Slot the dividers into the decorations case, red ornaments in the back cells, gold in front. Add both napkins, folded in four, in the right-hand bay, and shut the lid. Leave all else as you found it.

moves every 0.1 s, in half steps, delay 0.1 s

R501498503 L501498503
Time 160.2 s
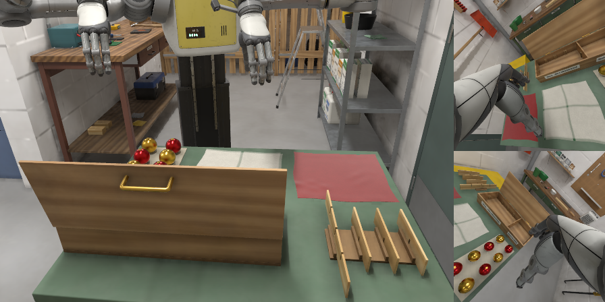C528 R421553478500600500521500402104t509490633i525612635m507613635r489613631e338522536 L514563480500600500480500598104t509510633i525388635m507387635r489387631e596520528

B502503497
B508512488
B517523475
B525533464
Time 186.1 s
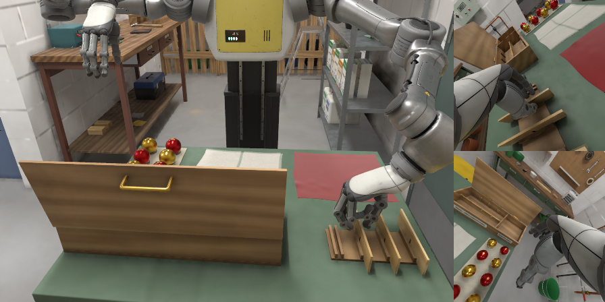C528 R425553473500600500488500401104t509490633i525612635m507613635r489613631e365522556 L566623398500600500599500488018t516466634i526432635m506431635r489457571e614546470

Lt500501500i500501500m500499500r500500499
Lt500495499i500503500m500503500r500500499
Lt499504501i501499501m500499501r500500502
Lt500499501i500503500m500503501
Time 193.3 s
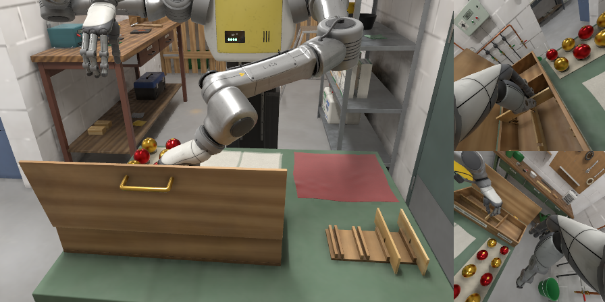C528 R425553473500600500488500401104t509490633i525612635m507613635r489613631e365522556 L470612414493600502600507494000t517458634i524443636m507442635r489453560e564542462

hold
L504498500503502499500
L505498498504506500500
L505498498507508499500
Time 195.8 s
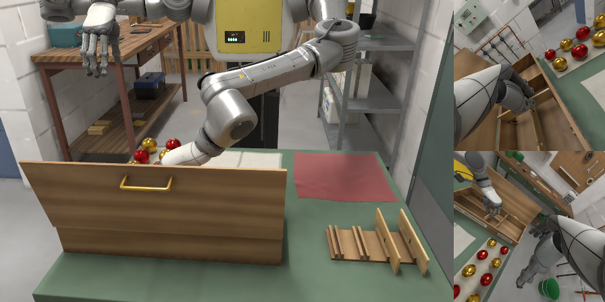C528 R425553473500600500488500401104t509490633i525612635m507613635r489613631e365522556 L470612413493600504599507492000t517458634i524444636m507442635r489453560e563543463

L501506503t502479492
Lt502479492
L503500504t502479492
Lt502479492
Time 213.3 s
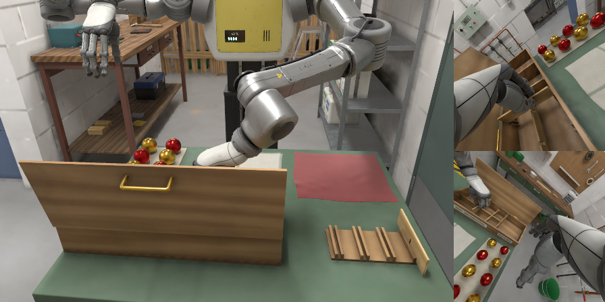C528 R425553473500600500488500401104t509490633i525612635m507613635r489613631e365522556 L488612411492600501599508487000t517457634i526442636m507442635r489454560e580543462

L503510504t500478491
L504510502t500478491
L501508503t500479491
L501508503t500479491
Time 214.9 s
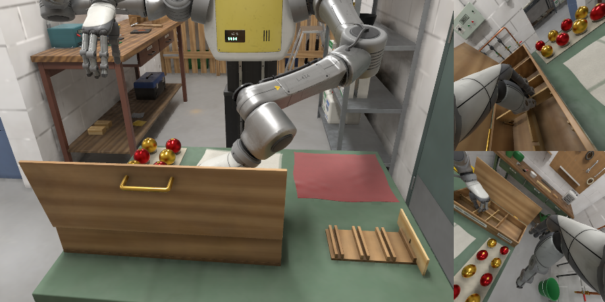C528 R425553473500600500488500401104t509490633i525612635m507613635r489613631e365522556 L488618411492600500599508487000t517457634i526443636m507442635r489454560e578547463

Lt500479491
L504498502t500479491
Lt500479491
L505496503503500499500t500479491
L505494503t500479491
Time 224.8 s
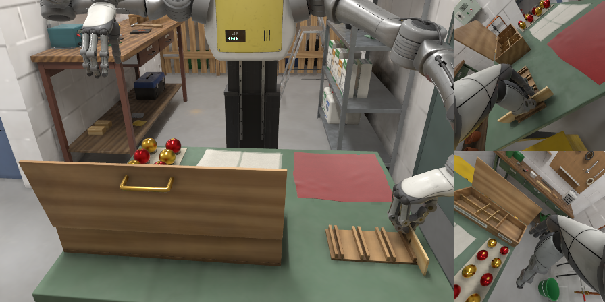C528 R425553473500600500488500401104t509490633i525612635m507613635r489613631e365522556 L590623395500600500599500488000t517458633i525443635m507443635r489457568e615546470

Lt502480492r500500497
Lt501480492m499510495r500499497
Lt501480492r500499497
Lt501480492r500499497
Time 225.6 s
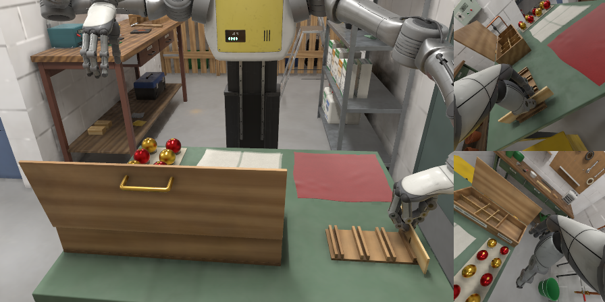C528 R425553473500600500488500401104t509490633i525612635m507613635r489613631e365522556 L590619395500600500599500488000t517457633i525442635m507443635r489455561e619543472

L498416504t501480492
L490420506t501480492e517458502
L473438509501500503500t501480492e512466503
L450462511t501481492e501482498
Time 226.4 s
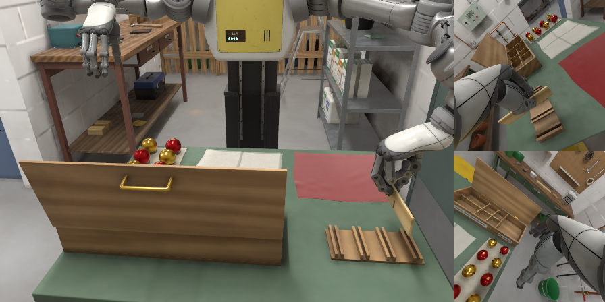C528 R425553473500600500488500401104t509490633i525612635m507613635r489613631e365522556 L576600397499600500599501488000t517457633i525442635m507443635r489454560e625533473

L416498517t500481492
L416498517t500481492
L416498517500500504500t500481492
L416498517t500481492
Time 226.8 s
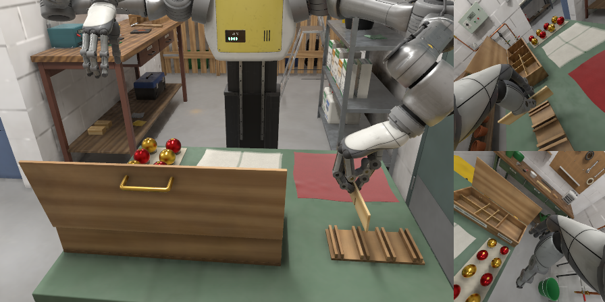C528 R425553473500600500488500401104t509490633i525612635m507613635r489613631e365522556 L556600401497600500599503489000t517457633i525442635m507443635r489454560e620535471

L417498516t500481492e465504485
L416498517501500503500t500481492e459500483
L414498516500500504500t500481492e456500481
L416498517t500481492e457506484
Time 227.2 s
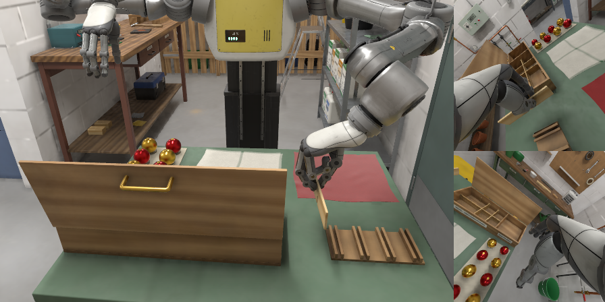C528 R425553473500600500488500401104t509490633i525612635m507613635r489613631e365522556 L538600404495600501599505489000t517457633i525442635m507443635r489454560e613535467

L417496516498500504500t500481492e456510485
L417496516t500481492e453506486
L417502516500500504500t500481492e449508486
L419506516t500481492
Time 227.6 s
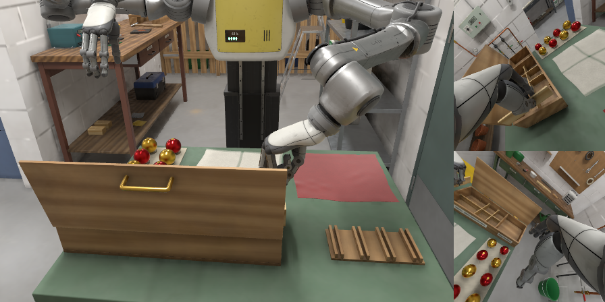C528 R425553473500600500488500401104t509490633i525612635m507613635r489613631e365522556 L520600407494600501599506489000t517457633i525442635m507443635r489454560e603536464

L431510514t500481492
L452516508t500481492
L473516505t499481492
Lt499481492
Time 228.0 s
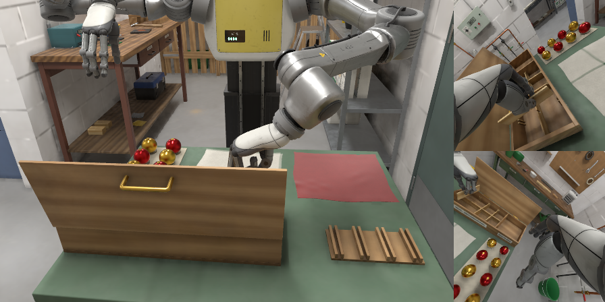C528 R425553473500600500488500401104t509490633i525612635m507613635r489613631e365522556 L506603409493600502599507489000t517457633i525442635m507443635r489454560e595538463

Lt499481492
Lt499481492
Lt499481492
Lt499481492
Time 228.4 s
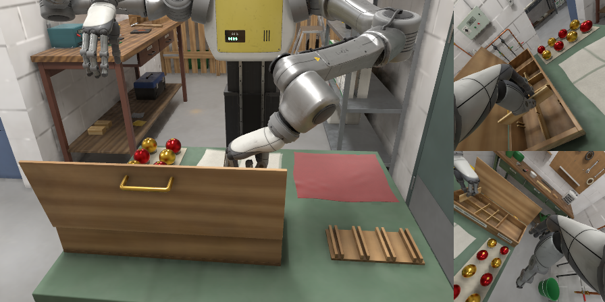C528 R425553473500600500488500401104t509490633i525612635m507613635r489613631e365522556 L506604409492600501599508489000t517457633i525442635m507443635r489454560e595538463

Lt499481492
L504498502t499481492
Lt499481492i499509497
L504498502t499481492
Lt499481492
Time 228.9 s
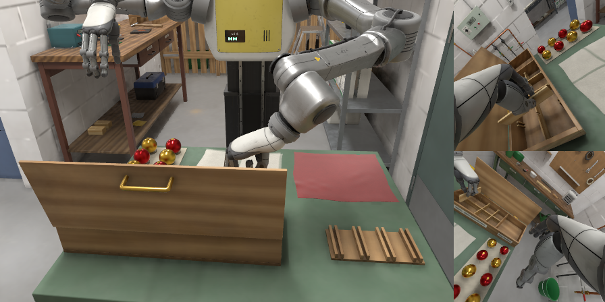C528 R425553473500600500488500401104t509490633i525612635m507613635r489613631e365522556 L506604409492600501599508489000t517457633i526442635m507443635r489454560e596539463

Lt499481492
Lt499481492i497508497
L503502504498504499500t499481492
L503504504496508498500t499481492
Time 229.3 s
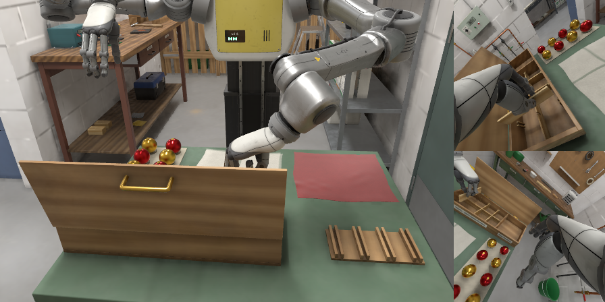C528 R425553473500600500488500401104t509490633i525612635m507613635r489613631e365522556 L506604409493600501599508488000t517457633i525442635m507443635r489454560e595539463

L503506504496510498500t499481492i498509496
L503506504498508499500t499481492
L503502504498504499500t499481492
Lt498481492
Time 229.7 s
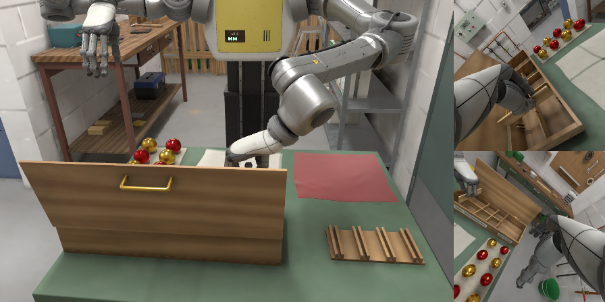C528 R425553473500600500488500401104t509490633i525612635m507613635r489613631e365522556 L506606409494600499598506482000t517457633i525442635m507443635r489454560e594540463

Lt498481493
Lt498481493
Lt498481492
L504500502502504505500t498481492
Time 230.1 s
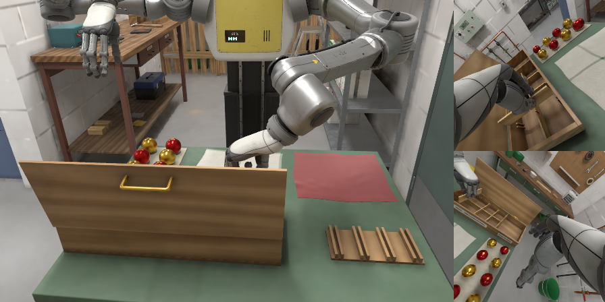C528 R425553473500600500488500401104t509490633i525612635m507613635r489613631e365522556 L506605409494600499598506482000t517457634i525442635m507443635r489454560e594540463

L503500504503506508500t498481492
L503506504504506506500t498481492
L503512504t498481492
L503516504t498481492
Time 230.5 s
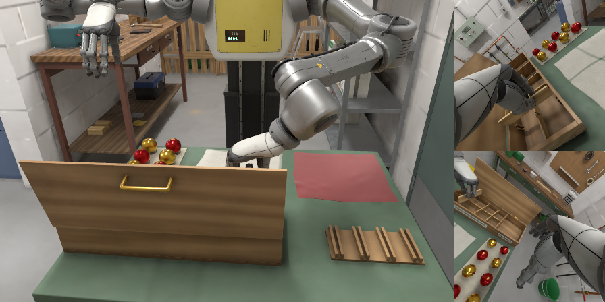C528 R425553473500600500488500401104t509490633i525612635m507613635r489613631e365522556 L506607409490599502597510479000t517457633i525442635m507443635r489454560e593542463

L504518502t498481492
L504520502t498481492
L503518504t498481492
L501512503t498481492
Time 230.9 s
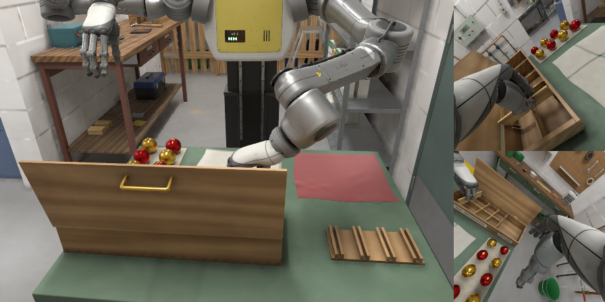C528 R425553473500600500488500401104t509490633i525612635m507613635r489613631e365522556 L506611409490599502597510479000t517457633i525442635m507443635r489454560e592544463

Lt498481492
Lt498481492
L503496504t498481492
Lt498481492e496494500
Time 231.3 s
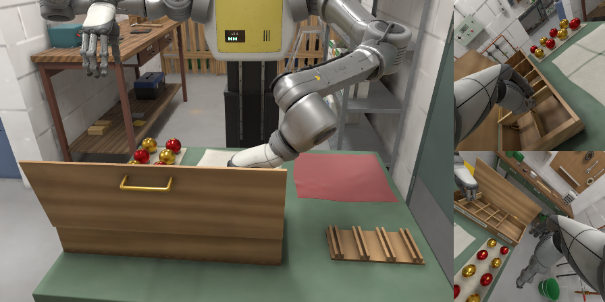C528 R425553473500600500488500401104t509490633i525612635m507613635r489613631e365522556 L506612409490599502597510479000t517457633i525442635m507443635r489454560e592545464

Lt497481492
Lt497481492
Lt497481492
L503498504498498499500t497481492
Lt497481492
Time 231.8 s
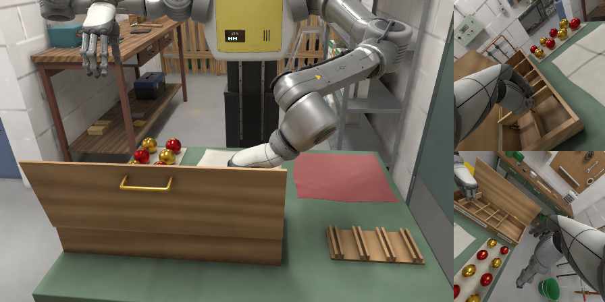C528 R425553473500600500488500401104t509490633i525612635m507613635r489613631e365522556 L506612409490599501597510479000t517457633i525442635m507443635r489454560e592544463

L503502504498498499500t497481492
L504506502t497481492
L502508501t497481492
L502508501t497481492
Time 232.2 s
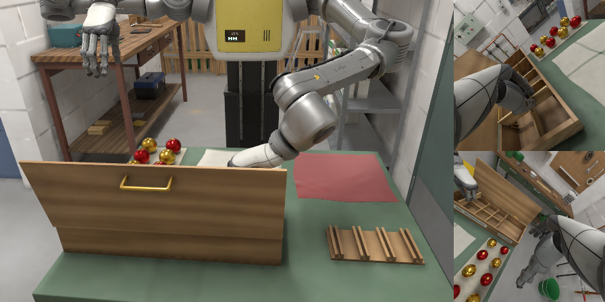C528 R425553473500600500488500401104t509490633i525612635m507613635r489613631e365522556 L506613409491600500598509480000t517457633i525442635m507443635r489454560e592545464

L501508503t497481492
L503508504t497481492
L503510504t497482493
L503514504t497482493
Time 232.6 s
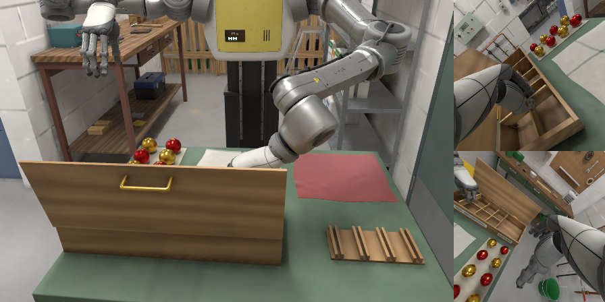C528 R425553473500600500488500401104t509490633i525612635m507613635r489613631e365522556 L506614409490600500598509480000t517457633i525442635m507443635r489454560e592546464

L503518504t497482493
L503520504t497482493
Lt497482492
Lt497481492
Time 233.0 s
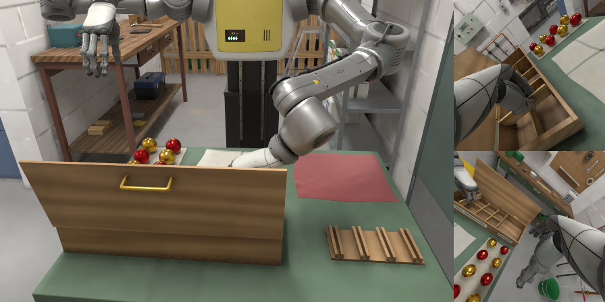C528 R425553473500600500488500401104t509490633i525612635m507613635r489613631e365522556 L506615409490600500598509480000t517457633i525442635m507443635r489454560e591546464

Lt497481492
Lt496481493
Lt496482493
L503504504t496482493
L503498504t496481492
L505494504498500504500t496481492
L505494504497500507500t496481492
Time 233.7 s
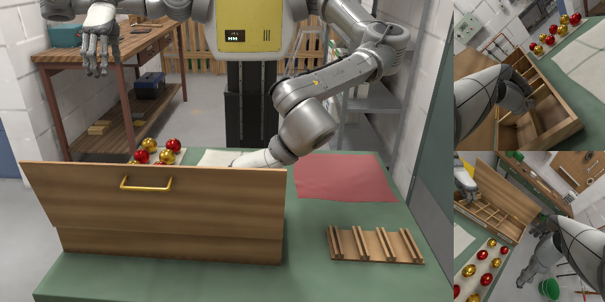C528 R425554473500600500488500401104t509490633i525612635m507613635r489613631e365522556 L506615409491600500598509480000t517457633i525442635m507443635r489454560e592546464

Lt496481492
Lt496481492
Lt496481492
Lt496481492
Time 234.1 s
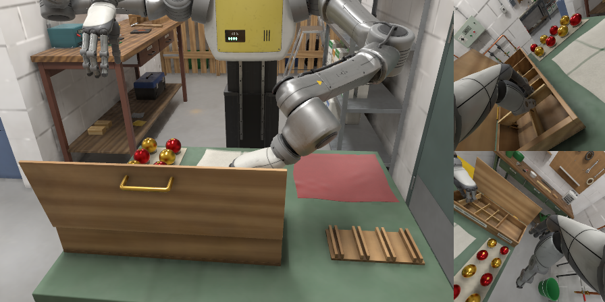C528 R425553473500600500488500401104t509490633i525612635m507613635r489613631e365522556 L506615409488599499597512480000t517457633i525442635m507443635r489454560e594547464

L501496503499500502500t496481492
L501496503497498501500t496481492
L500494504496498500500t496481492
Lt496481492
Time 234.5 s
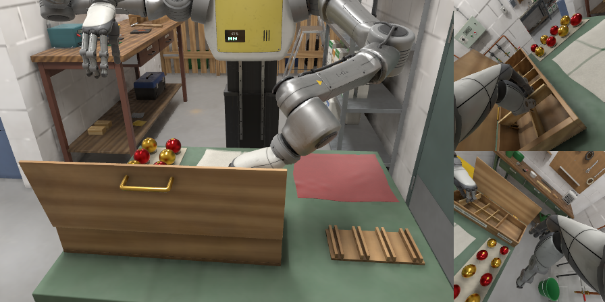C528 R425553473500600500488500401104t509490633i525612635m507613635r489613631e365522556 L506614409487599498597512481000t517457633i525442635m507443635r489454560e595547465

Lt496481492
Lt496481492
Lt496481492i498508497
Lt495481492
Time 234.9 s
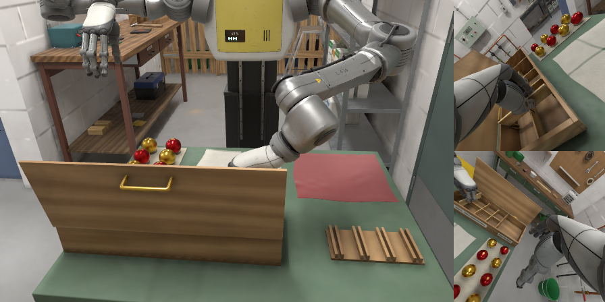C528 R425553473500600500488500401104t509490633i525612635m507613635r489613631e365522556 L506614409487599497597512481000t517457633i525442635m507443635r489454560e595547465

L504498502497500501500t495482493
L504500502t495482492
L504500502498502499500t495482492i499509496
Lt495482492
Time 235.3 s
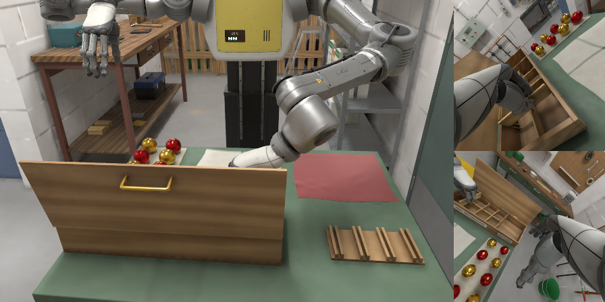C528 R425553473500600500488500401104t509490633i525612635m507613635r489613631e365522556 L506614409487599496597512480000t517457633i525442635m507443635r489454560e595547465

L501500503t495482493
L501504503t495481492i498508497
L504506502t495481492
L504504502t495481492
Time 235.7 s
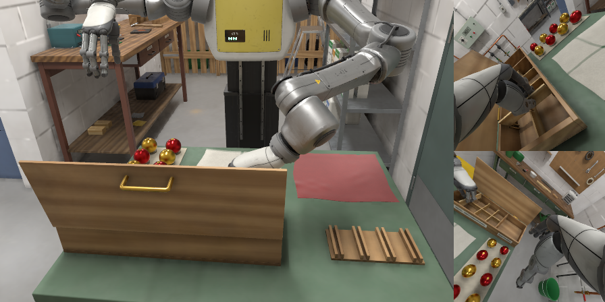C528 R425553473500600500488500401104t509490633i525612635m507613635r489613631e365522556 L506615409488599496597511479000t517457633i526442635m507443635r489454560e595547465

Lt495481493
Lt495481493
Lt495481493
Lt495481492
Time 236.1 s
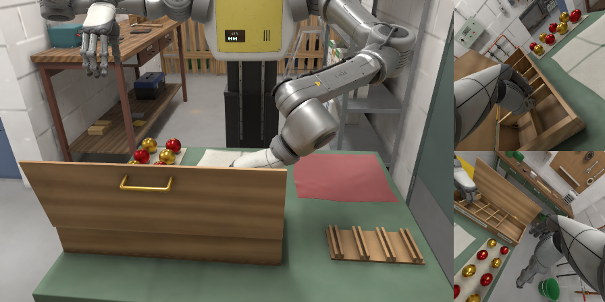C528 R425553473500600500488500401104t509490633i525612635m507613635r489613631e365522556 L506616409488599496597511479000t517457633i526442635m507443635r489454560e595548465

L503500504t495482492
L503504504497500501500t495482492
L503506504495500502500t495482492
L503508504t495482493e501502503
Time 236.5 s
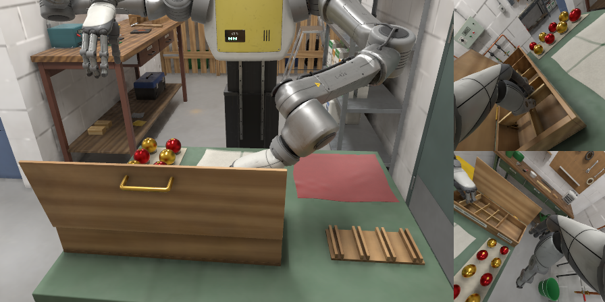C528 R425553473500600500488500401104t509490633i525612635m507613635r489613631e365522556 L506617409487599494597511479000t517457633i526442635m507443635r489454560e595548465

L503510504t495482493
L502508501t495482493
L501508503t495482493
L501508503t495481492
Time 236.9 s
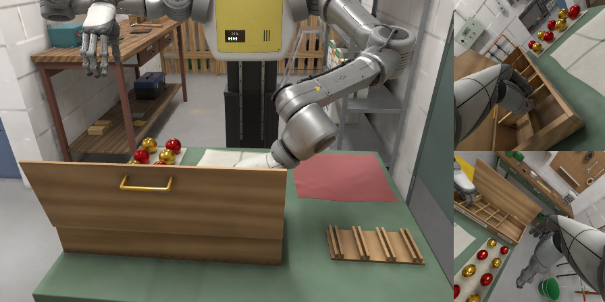C528 R425553473500600500488500401104t509490633i525612635m507613635r489613631e365522556 L506619409487599493597511479000t517457633i526442635m507443635r489454560e595549465

L504510502t495481492
L504508502t495482492
L503508504t495482493
L501508503t495482493
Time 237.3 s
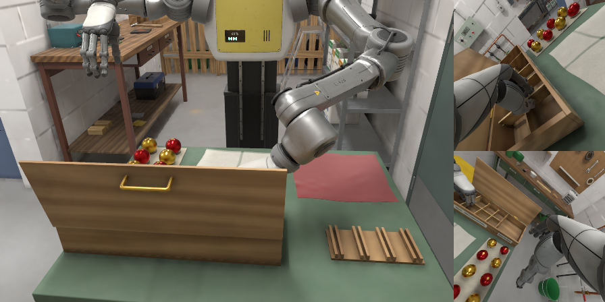C528 R425553473500600500488500401104t509490633i525612635m507613635r489613631e365522556 L506621409487599493597511479000t517457633i526442635m507443635r489454560e595550465

L501510503t495482493
L501510503t495482493
L501510503t495482493
L502508501t495482493
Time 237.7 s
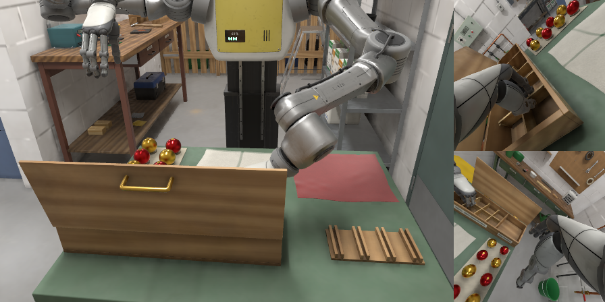C528 R425553473500600500488500401104t509490633i525612635m507613635r489613631e365522556 L506624409487599493597512479000t517457633i526442635m507443635r489454560e594552466

L504508502t495482492
Lt494482492
Lt494482493
L504498502t494482493
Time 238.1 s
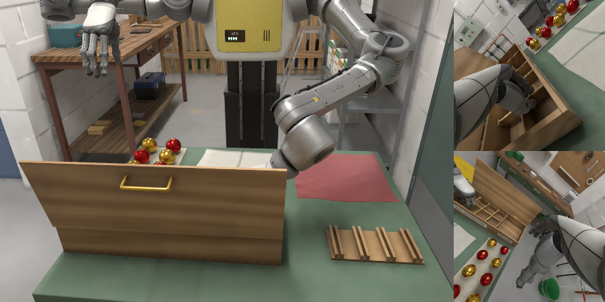C528 R425553473500600500488500401104t509490633i525612635m507613635r489613631e365522556 L506624409487599493597512479000t517457633i526442635m507443635r489454560e593552466

Lt494482493
Lt494482493
Lt494482493
Lt494482493
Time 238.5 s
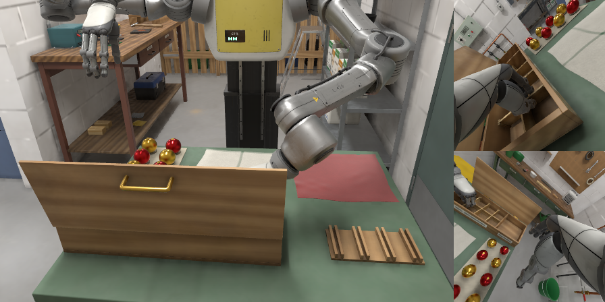C528 R425553473500600500488500401104t509490633i525612635m507613635r489613631e365522556 L506624409487599493597512479000t517458633i526442635m507443635r489454560e593552466

Lt494482493
Lt497491497i499504499m499505498
Lt500500499i500501500m500501500
Lt500501500i500499500m500499500
hold
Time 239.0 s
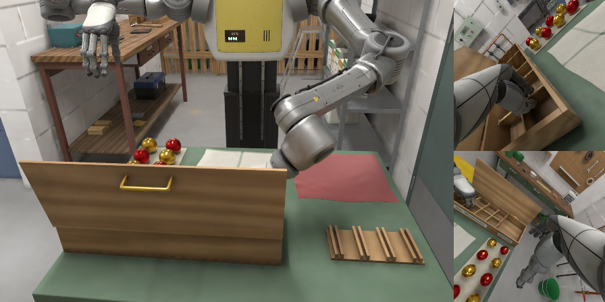C528 R425553473500600500488500401104t509490633i525612635m507613635r489613631e365522556 L506624409487599493597512479001t517459633i526441635m507443635r489454560e593552466

Lt500501500i500499500m500499500
Li500499500m500499500
Lt499505500i500494500m500494500r500500501
Lt499509501i500490500m500488500r500502505
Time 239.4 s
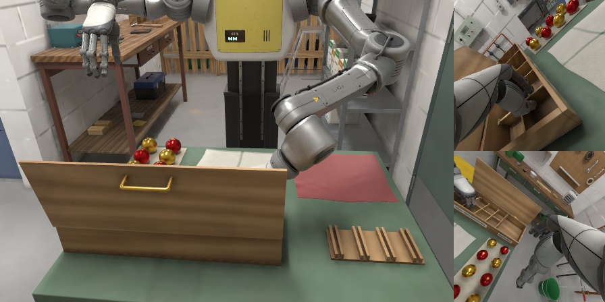C528 R425553473500600500488500401104t509490633i525612635m507613635r489613631e365522556 L506625409487599493597511479005t517461633i526439635m507440635r489454560e593552466

Lm500490500r500501506
L501496503t499504501r500501506
Lr500501506
Lr500501505
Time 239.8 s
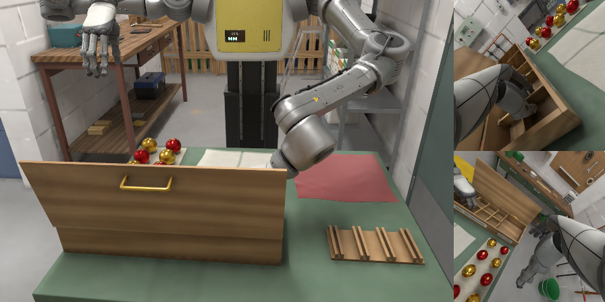C528 R425553473500600500488500401104t509490633i525612635m507613635r489613631e365522556 L506624409487599493597511479022t515468634i526430635m507430635r489456567e593552466

Li499500500
hold
Lr500500501
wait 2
L503478504t500501500m500499500
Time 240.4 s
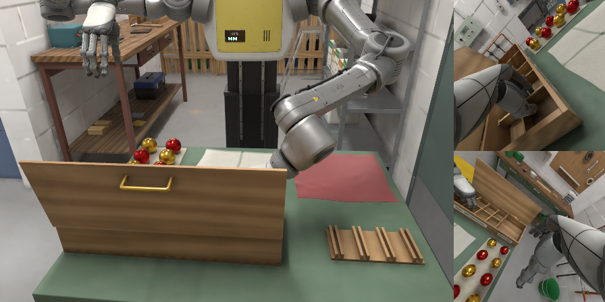C528 R425553473500600500488500401104t509490633i525612635m507613635r489613631e365522556 L506624409487599493597511479022t515468634i525430635m507430635r489456571e593552466

L503454504t500502500i500499500
L505428504t500503500i500498500m500497500
L507416508t500501500i500499500m500499500
L518414513500498500500t499504500i500496500m500496500e535450497
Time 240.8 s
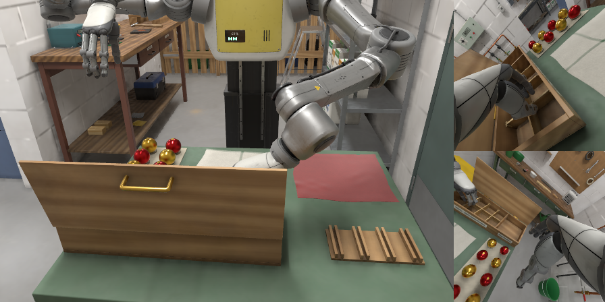C528 R425553473500600500488500401104t509490633i525612635m507613635r489613631e365522556 L506614409487599493597511479025t515470634i525429635m507428635r489456571e598546465

L533426523500496500500t500501500i500499500m500499500e547452500
L554448531503492499500t499504500i500496500m500496500e566462514
L573468537504488500500t500501500i500499500m500499500e581476526
L583478540505486498500t499504500i500496500m500496500e585476532
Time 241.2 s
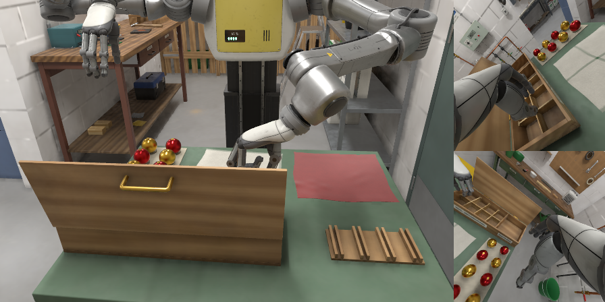C528 R425553473501600500488500401104t509490633i525612635m507613635r489613631e365522556 L514600414488599492598511484031t515473634i525426635m507425635r489456571e613536468

L585482541504484497500t500501500i500499500m499500500e581472535
L583482540504484497500t499504500i500496500m500497500
L582482542505484498500t500501500i500499500m500499500
L585480541504486497500t499504500i500496500m500496500
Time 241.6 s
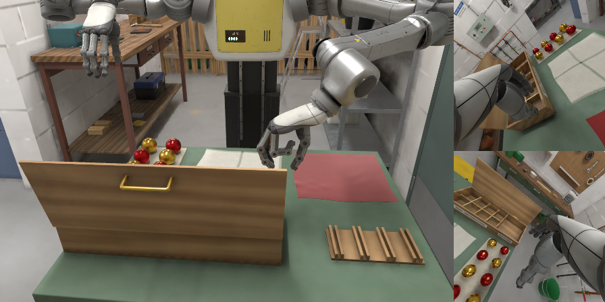C528 R425553473501600500488500401104t509490633i525612635m507613635r489613631e365522556 L532597422490599493599509495037t514476635i525423635m507423635r489456571e631530476

L585482541504486495500t500501500i501500500m500499500
L583480540504484495500t499504500i500497500m500496500
L583480540505484498500t500501500i500499500m500499500e559464553
L583482540505484498500t499504500i500496500m500496500
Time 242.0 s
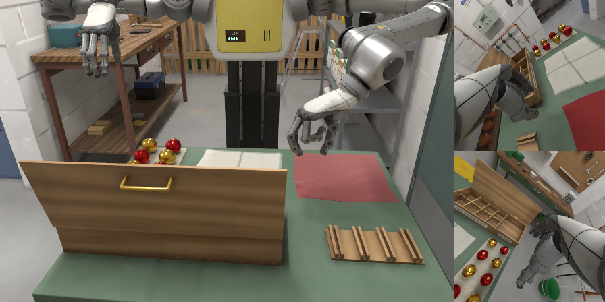C528 R425553473501600500488500401104t509490633i525612635m507613635r489613631e365522556 L547593429493600494600507505041t514478635i526421635m507421635r489456571e642526485

L583482540504484497500t500500499i500499500m501500500
L582482542504486495500t499503500i500497500m500497500
L582480542504486495500t500501500i500499500m500499500
L583482540504484497500t499504500i500496500m500496500
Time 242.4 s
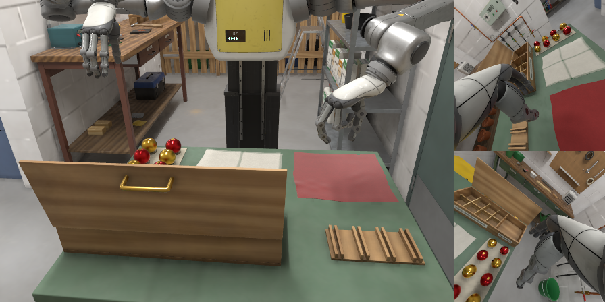C528 R425553473500600500488500401104t509490633i525612635m507613635r489613631e365522556 L567589438496600496598505518047t513481634i526418636m507417635r489456571e657516503

L583482540504484497500t500501500i500499500m500499500
L581482539504484495500t499504500i500496500m500496500
L579482538504486495500t500501500i500499500m500499500
L563484530504488497500t499504500i500496500m500496500
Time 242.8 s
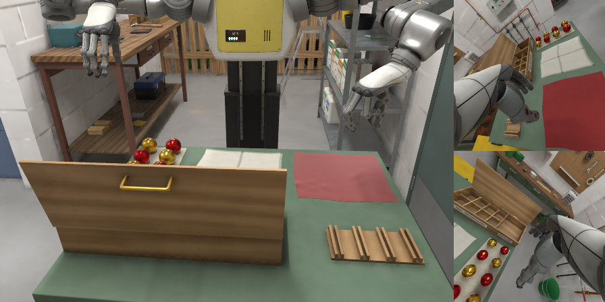C528 R426553473500600500488500401104t509490633i525612635m507613635r489613631e365522556 L584585446499600498595502530053t513484634i526414636m507414635r489456571e664508518

L544488524503492499500t499506500i500494500m500494500
L521494512503496499500t499507500i500493500m500493500
hold
hold
